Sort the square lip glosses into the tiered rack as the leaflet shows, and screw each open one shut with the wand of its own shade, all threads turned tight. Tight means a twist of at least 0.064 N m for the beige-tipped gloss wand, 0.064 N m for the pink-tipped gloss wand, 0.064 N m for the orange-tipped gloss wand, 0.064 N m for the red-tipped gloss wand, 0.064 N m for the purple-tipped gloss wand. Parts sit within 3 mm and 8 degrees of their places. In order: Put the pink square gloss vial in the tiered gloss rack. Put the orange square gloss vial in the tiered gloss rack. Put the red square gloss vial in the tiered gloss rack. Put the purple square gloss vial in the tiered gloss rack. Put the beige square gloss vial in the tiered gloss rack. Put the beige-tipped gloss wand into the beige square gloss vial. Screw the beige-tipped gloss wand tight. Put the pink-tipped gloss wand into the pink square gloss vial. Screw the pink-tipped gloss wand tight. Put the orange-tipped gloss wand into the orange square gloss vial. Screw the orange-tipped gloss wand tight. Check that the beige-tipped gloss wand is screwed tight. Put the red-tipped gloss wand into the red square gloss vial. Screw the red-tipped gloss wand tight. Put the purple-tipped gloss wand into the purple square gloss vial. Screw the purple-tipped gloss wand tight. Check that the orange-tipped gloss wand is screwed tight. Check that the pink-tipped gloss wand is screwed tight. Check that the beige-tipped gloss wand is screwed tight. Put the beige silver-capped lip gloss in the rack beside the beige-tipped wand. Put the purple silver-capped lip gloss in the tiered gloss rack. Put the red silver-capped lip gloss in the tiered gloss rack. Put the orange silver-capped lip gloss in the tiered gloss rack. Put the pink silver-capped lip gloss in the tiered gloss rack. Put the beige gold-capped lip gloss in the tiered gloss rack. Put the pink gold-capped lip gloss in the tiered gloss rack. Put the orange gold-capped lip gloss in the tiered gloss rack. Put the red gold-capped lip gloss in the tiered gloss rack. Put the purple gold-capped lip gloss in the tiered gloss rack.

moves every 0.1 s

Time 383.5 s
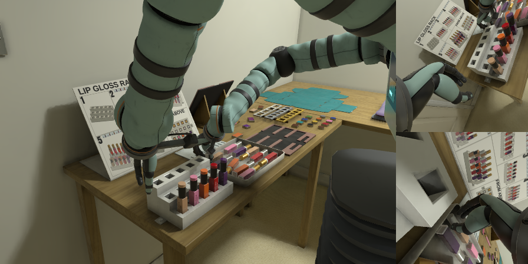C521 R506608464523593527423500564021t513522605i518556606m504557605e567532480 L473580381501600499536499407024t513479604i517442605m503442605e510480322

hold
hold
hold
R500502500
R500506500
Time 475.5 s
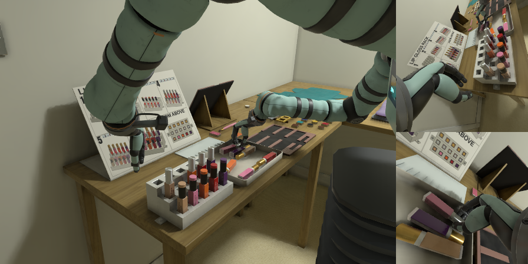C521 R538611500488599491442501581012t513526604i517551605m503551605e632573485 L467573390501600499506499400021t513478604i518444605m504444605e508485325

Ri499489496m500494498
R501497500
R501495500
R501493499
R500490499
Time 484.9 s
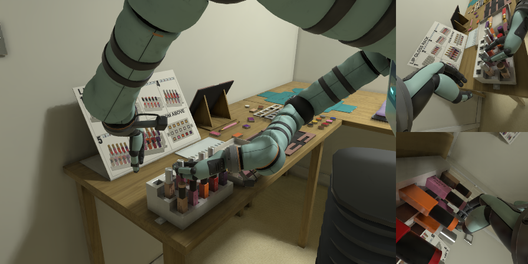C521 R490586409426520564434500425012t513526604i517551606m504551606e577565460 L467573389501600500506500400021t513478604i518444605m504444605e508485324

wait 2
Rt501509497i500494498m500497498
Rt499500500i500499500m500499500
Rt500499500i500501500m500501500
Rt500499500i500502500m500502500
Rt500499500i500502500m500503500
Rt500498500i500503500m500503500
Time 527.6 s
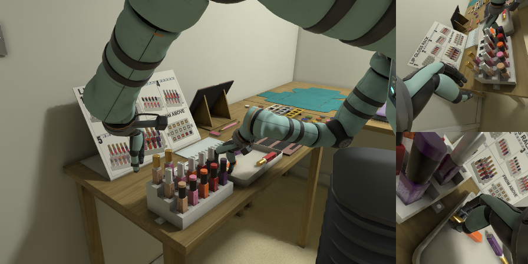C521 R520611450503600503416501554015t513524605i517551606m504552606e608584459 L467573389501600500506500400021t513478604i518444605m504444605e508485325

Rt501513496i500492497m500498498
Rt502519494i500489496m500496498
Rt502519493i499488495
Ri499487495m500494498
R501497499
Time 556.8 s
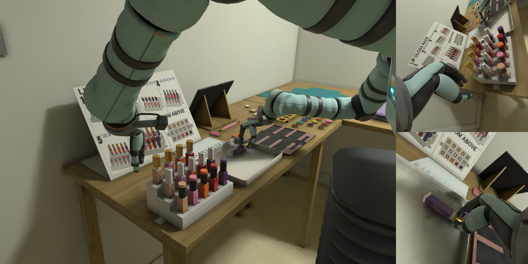C521 R544608494488599490436500577012t512527604i517551606m503552605e639571486 L467573390501600499506499400021t513478604i518444605m504444605e508485325

R499486500501500500500
R497486499506496500500
R495486498512491500500
R494487499514489500500
R493487499514488500500
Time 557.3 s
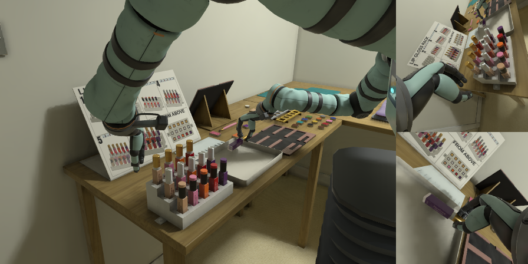C521 R541602495489599503428490568012t512527604i517551606m503552605e637569489 L467573390501600499506499400021t513478604i518444605m504444605e508485325

R492486498514488500500
R492486497515489500500
R491486493514489500500e492493507
R490486490514489501500
R490486488514489501500
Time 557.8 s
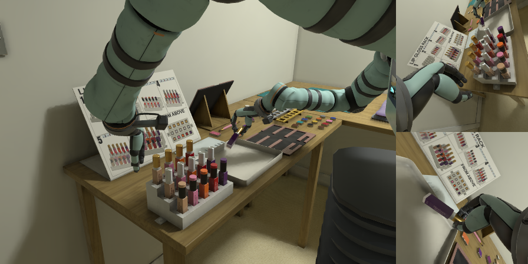C521 R536595493485595528415473546012t512527604i517551606m503552605e634566492 L467572390501600499506499400021t513478604i518444605m504444605e508485325

R489486487514489500500
R489486487514489500500
R489486487514489500500
R489486486514489500500
R488487485514488500500
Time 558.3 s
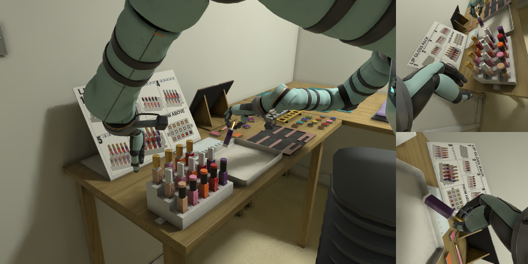C521 R529587486477584549408465518012t512527604i517551606m503552605e628565494 L467573390501600499506499400021t513478604i518444605m504444605e508485325

R488487481514488500500e484494504
R488487478514489500500
R487488477514489500500
R487488477514489500500
R488488478514489500500
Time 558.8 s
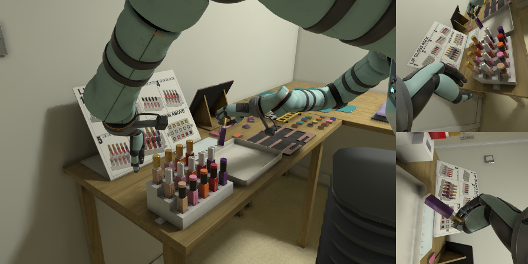C521 R521581475465568565407465487012t512527604i517551606m503552605e618563494 L467573389501600499506499400021t513478604i518444605m504444605e508485325

R488488477514488500500e481493502
R488489477514488501500
R488490477514489500500
R488491475514489500500
R489492474514488500500
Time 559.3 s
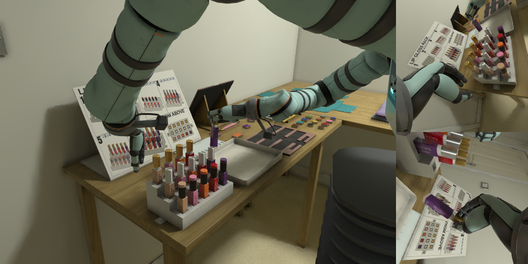C521 R513575462450548572413472458012t512527604i517551606m503552605e608561493 L467573389501600499506499400021t513478604i518444605m504444605e508485325

R490493473513488500500e479491498
R490494473513489500500
R490494474514489500500
R490494474514489500500
R490495475514489500500
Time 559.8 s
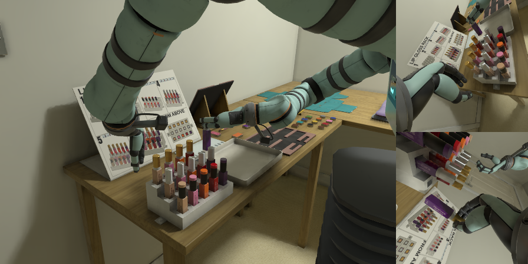C521 R506572447435529570425487435012t512527604i517551606m503552605e597557491 L467573389501600499506499400021t513478604i518444605m504444605e508485324

R491496478512490500500e480487498
R493496483509492500500
R496496489506495500500
R499497495
R501498499500499499500t501517494m500494497
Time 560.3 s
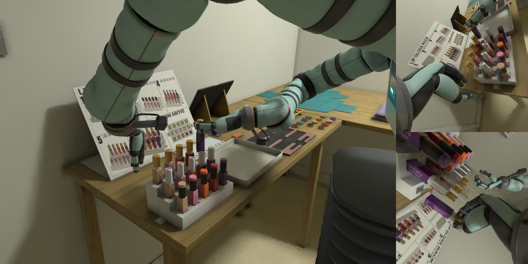C521 R502570439427518565433498426012t512527604i517551606m503552605e590553489 L467573389501600500506500400021t513478604i518444605m504444605e508485324

hold
hold
R500502498499499501500
R500505497499497501500
R500506498499498500500
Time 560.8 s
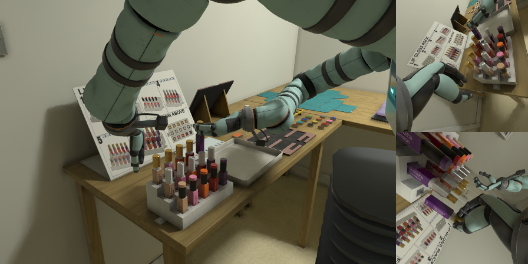C521 R502572438425519563435497424012t512527604i517551605m503552605e590553490 L467573389501600500506500400021t513478604i518444605m504444605e508485324

R500506500
R501505500
R502503500
hold
R501499500
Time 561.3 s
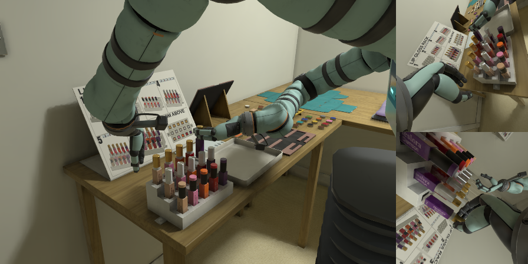C521 R502575438425520563435497424012t511527604i517551605m503552605e591555489 L467573389501600500506500400021t513478604i518444605m504444605e508485324

hold
hold
R501498500499501501500
R501499500498502502500
R501501499499502501500
R501502499
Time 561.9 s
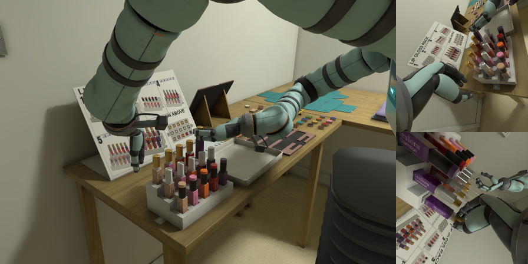C521 R502575438426520564434495425012t511527604i517551605m503552605e591556488 L467573389501600500506500400021t513478604i518444605m504444605e508485324

R501503500
R501503500
hold
hold
hold
R502502500500501500500
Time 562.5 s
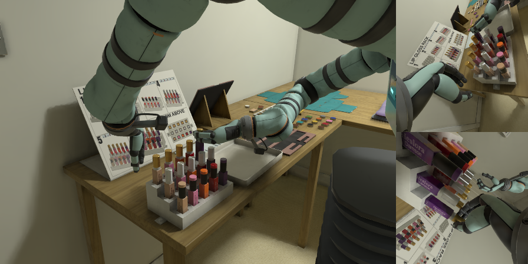C521 R502577438426520564434495425012t511527604i517551605m503552605e591557488 L467573389501600500506500400021t513478604i518444605m504444605e508485324

R502505499500502499500
R501505499
R500505500
R501504500
R502502500
